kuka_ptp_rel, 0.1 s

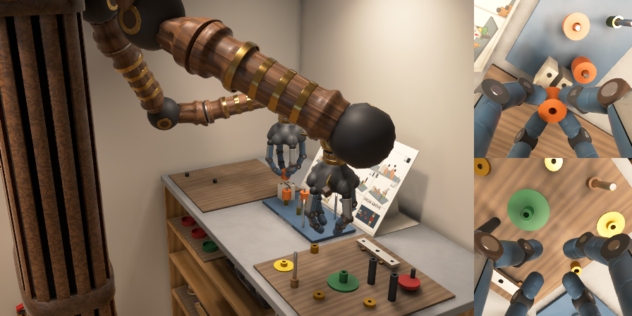R joints 59 69 -114 115 60 -79 -27, 541 -235 161, 0 0 -100, 0 100 0, 40, tips 0 -30 179, 30 0 179, 0 30 179, -30 0 179. L joints 38 30 -59 89 26 -103 104, 681 215 123, 0 0 -100, -18 -98 0, 25, tips 0 22 178, 23 0 177, 0 -23 178, -22 0 178. Torso joints 604. Base. Camera -222 -1219 826, 41 83 -36, 89 -45 -1

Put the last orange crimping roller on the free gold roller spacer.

R: GRIP(39.2)
L: PTP_REL {A1 -1.88, A2 -0.09, A3 -0.01, A4 0.60, A5 -0.02, A6 -0.50, A7 2.14}
L: GRIP(10.0)
